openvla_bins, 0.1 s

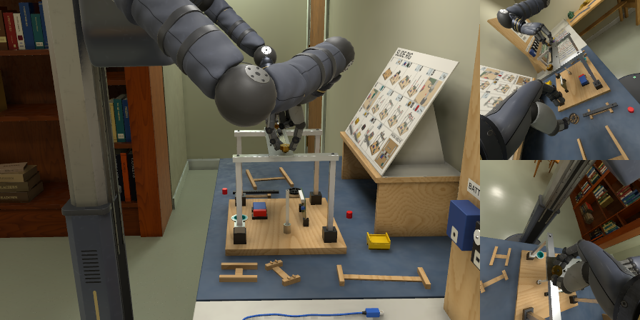R 100 -36 1036, 2 95 31, -86 -13 49, 18, tips 15 29 124, 24 62 126, 6 62 126, -10 40 59, -21 40 53. L 90 -116 1407, 4 98 17, -15 -16 97, 33, tips 15 -23 124, 23 -70 125, 6 -71 125, -10 -40 66, -22 -39 59. Base. Camera 1362, -2 -95 -30

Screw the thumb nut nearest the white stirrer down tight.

128 128 128 128 147 134 8 128 128 128 128 128 128 128 128 128 128 128 128 128 128 128 128 128 128 128 128 128 87 128 128 128 128 128 128 128 128 128 128 128 128 128 128 128 128 128 128
